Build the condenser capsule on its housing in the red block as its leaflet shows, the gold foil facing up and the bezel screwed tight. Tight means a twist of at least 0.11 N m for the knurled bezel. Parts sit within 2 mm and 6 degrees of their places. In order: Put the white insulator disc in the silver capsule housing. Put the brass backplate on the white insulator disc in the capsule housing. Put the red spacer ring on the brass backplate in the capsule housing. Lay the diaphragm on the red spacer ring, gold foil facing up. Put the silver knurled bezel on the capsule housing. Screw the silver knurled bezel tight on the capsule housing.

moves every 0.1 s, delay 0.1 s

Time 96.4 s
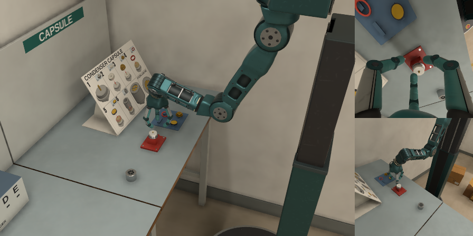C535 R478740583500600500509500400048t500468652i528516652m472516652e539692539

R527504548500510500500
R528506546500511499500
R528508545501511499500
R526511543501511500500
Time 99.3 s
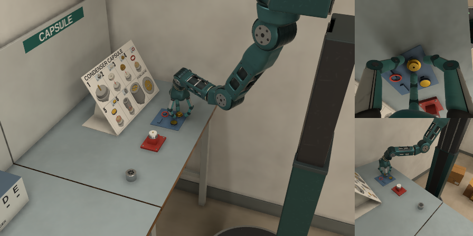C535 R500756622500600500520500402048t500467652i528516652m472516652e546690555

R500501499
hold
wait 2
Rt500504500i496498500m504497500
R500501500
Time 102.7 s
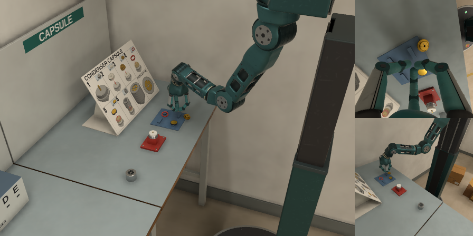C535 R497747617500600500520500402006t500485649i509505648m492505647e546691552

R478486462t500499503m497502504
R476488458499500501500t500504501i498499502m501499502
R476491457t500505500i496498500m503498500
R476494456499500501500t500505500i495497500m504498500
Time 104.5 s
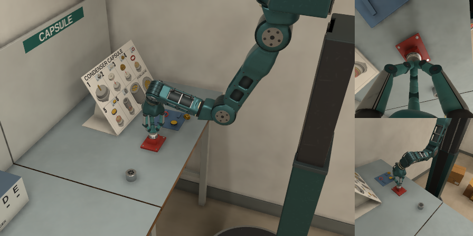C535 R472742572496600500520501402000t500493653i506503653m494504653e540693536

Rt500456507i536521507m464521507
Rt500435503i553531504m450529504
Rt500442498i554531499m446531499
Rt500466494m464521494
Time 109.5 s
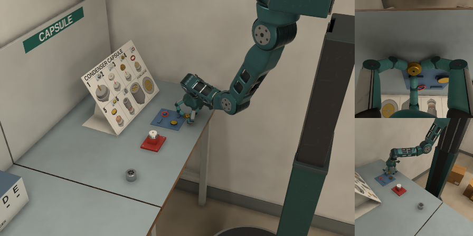C535 R508761620473596511424486437033t500476636i522513636m478513636e551693551

Rt500498500i496498500m504498500
Rt500499500i499500500m501500500
Rt500501499i497498498m503498498
Rt500503498i496498497m504498497
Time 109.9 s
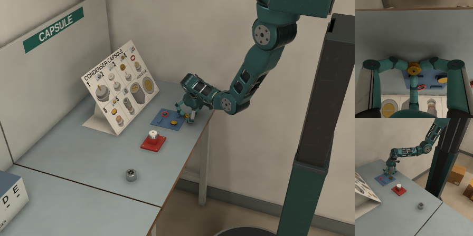C535 R508761620473596511424486437030t500476636i520511636m481511637e551693551

R501498500t500504498m505497497
R501495500t500503499
R501491500
R500488500
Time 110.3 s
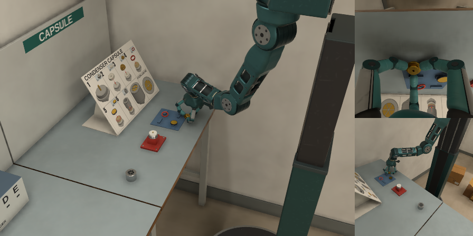C535 R509760620473596511424486437028t500477636i519511636m481511636e551693551

R500487500m504498498
R500489500
R500494500
R500498500
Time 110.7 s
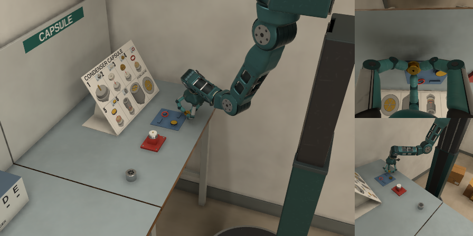C535 R509755620473596511424486437028t500477636i519511636m481511636e552693550

hold
hold
R495495495500497499500
R490490489500494497500
R484484480500490495500
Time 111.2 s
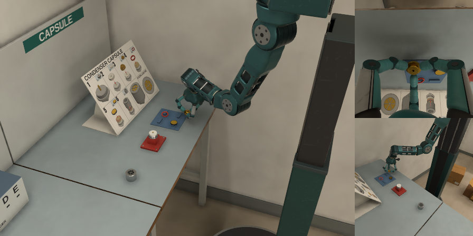C535 R508754619473596511425486436028t500477636i519511636m481511636e552693550

R479482472500487494500
R474481465500486494500
R470483461499486495500
R467486460499486495500
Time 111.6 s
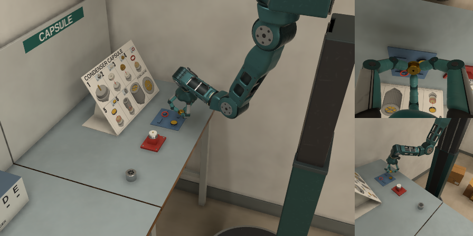C535 R500747608480598507436492424028t500477636i519511636m481511636e549694546

R466488461499486494500
R466491461499486494500
R466494461499486494500
R468496462499486494500
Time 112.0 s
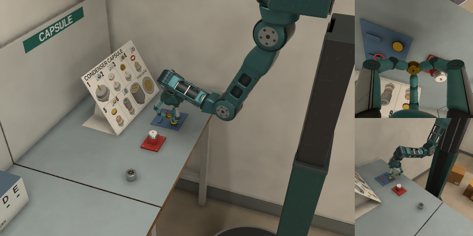C535 R486742591487599503452497412028t500477636i519511636m481511636e543693542

R471498465499486495500
R476502471499486495500
R482504478499487495500
R489506487499489496500
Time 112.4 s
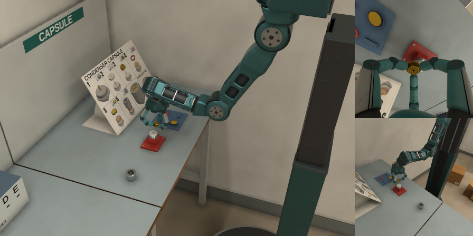C535 R474742576495600501471500404028t500477636i519511636m481511636e534690538

R495507494500492497500
R499505498500496499500
hold
hold
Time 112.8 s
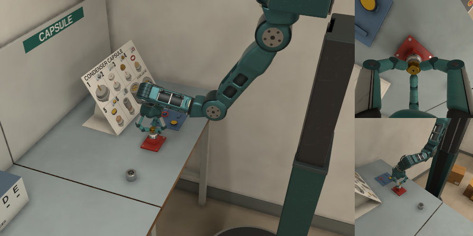C535 R472744572500600500483500402028t500477636i519511635m481511636e532689537

Rt500503498i497499499
hold
R500501500
R500502500
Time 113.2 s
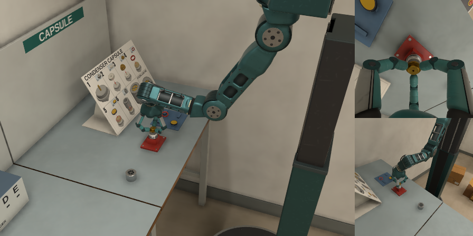C535 R472744572500600500483500402028t500477636i519511636m481511636e532689537

R500503500i498499500m503499499
R500503499m503499499
R500504499m503499499
R500505500t500502499
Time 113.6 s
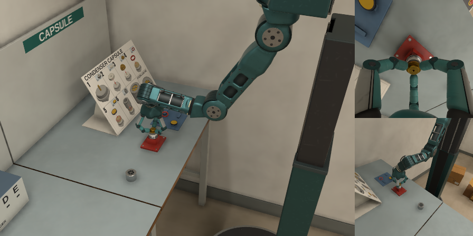C535 R472745572500600500482500402028t500477636i519511637m481511636e532689537

R501504500
R500502501
Ri497499498m503499498
R500500500i497499498m504499498
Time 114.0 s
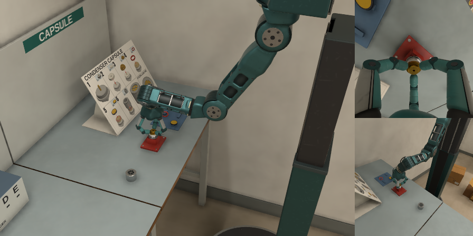C535 R472747572500600500482500402028t500477636i519511637m481511636e532689537

Ri496499498m504498498
Rt500503498i496499497m505498497
Rt500502499i497499498m504499498
Rt500501500i499500500m501500500
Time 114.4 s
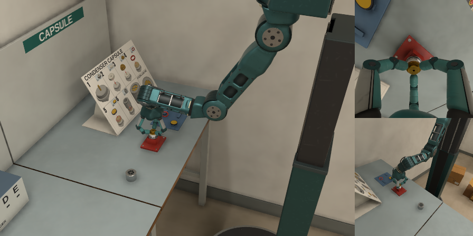C535 R472747572500600500482500402028t500477636i519511636m481511636e532689537

Rt500499500i501500500m499500500
Rt500498500i501501500m499501500
Rt500497500i502501500m498501500
Rt500494500i506503500m494503500
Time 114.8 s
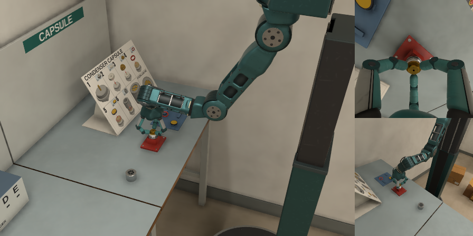C535 R472747572500600500482500402030t500476636i520511636m481511636e532689537

Rt500494500i507504500m493504500
Rt500495500
hold
hold
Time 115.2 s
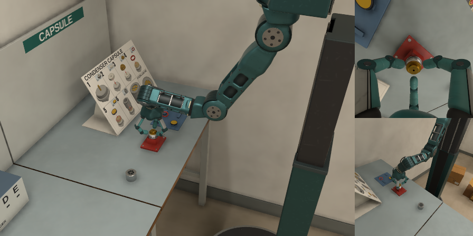C535 R472747572500600500482500402044t500470636i526515637m474515637e532689537

R500499500
R501495501
R501490503
R503490514501499500500
R504493526503498499500
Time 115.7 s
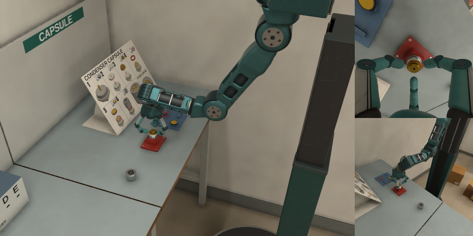C535 R472745573500600500483500402045t500469636i527516637m473515637e532689537

R507497538504497499500
R510500545505496500500
R511503547506496500500
R512505547507496500500
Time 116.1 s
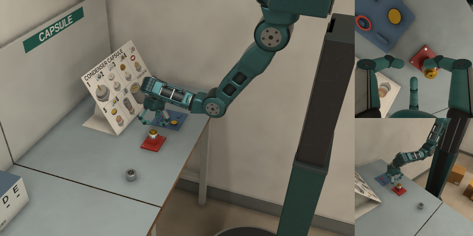C535 R474743587500600505487505401045t500469636i527516637m473515637e533689542

R511507546507496500500
R511509545507495499500
R510511542506495499500
R509512538506496500500
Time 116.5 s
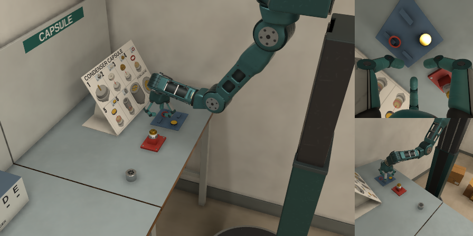C535 R479746607501599514493514401045t500469636i527516637m473515637e534688548

R507513530507496500500
R506514521507496500500
R504511512505497500500
R502508505503498500500
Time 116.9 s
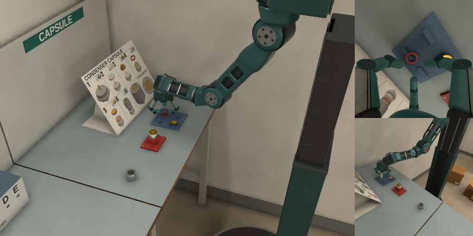C535 R482752621500597523499523403045t500469636i527516637m473515637e534686553

R500504502502498500500
hold
hold
hold
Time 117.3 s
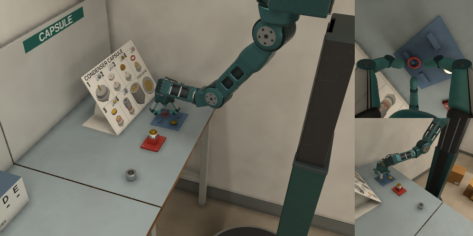C535 R483754623500597525502525403045t500469636i527516637m473515637e535686553

R500506501
R500511502
R500513503
R499511503500500501500
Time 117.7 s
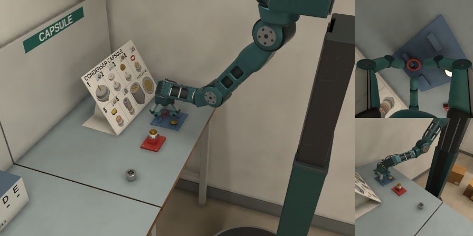C535 R483757623500597525502525403045t500469636i527516637m473515637e534686554

R500509502
R500506502
hold
hold
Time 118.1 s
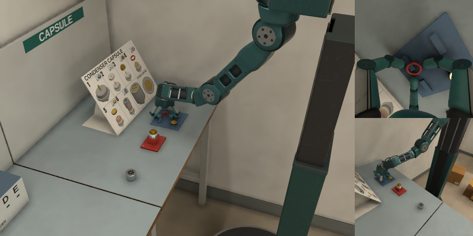C535 R483760624499597525502525403045t500469636i527515636m473515637e532684555

hold
Rt500503500i496498500m504497500
R500501500
Ri496498500
Rt500505500i496498500m504497500
Ri496498500m504498500
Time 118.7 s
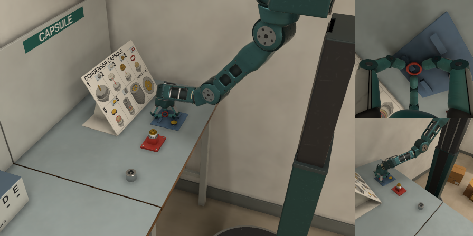C535 R483760624499597525502525403038t500472636i523514636m477513636e532684556

Ri496498500m504498500
Rt500503500i496498500m504498500
Rt500503500i496498500m504498500
Rt500499500i499500500m501500500
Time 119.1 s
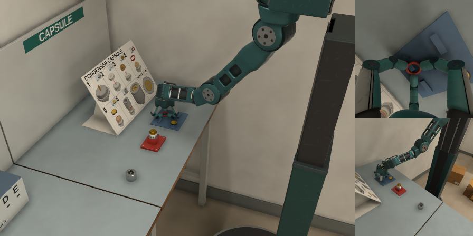C535 R483760624499597525502525403029t500476636i520511636m481511637e532684556

Rt500501499i497498498m503498498
Rt500502498i496498497m504497496
Rt500504498i495497497m505497497
Rt500503499i496498499
Ri497498499m503498498
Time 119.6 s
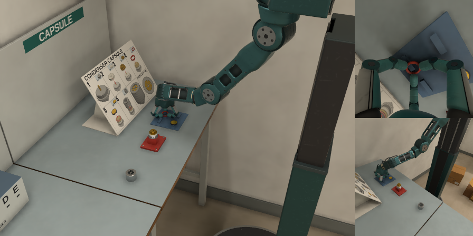C535 R483760624499597525502525403028t500476636i518511636m482511636e532684555

Rm504498498
Rm504497498
hold
hold
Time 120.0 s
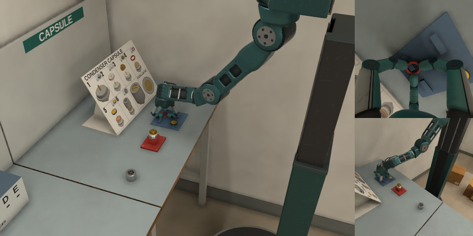C535 R483760624499597526502526403028t500476636i518511636m482511636e532684555

R500500500i496497498
R500497499m505497497
R500493498i497498498m504497497
R500489499m503497498
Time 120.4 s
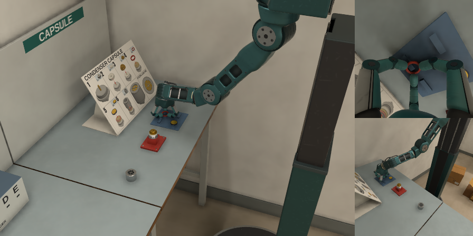C535 R483760624499597525502525403028t500476636i518511636m482511636e533684555

R500487499
R500488499
R500492500m503497498
R500496500
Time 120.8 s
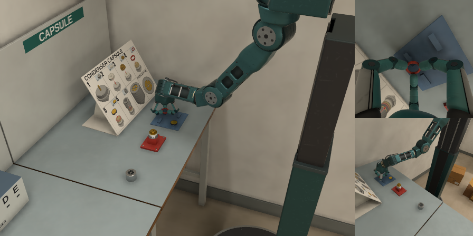C535 R483755623499597525502525403028t500476636i518511636m482511636e534686553

hold
R500500500
hold
R499497497
R498493492498500500500
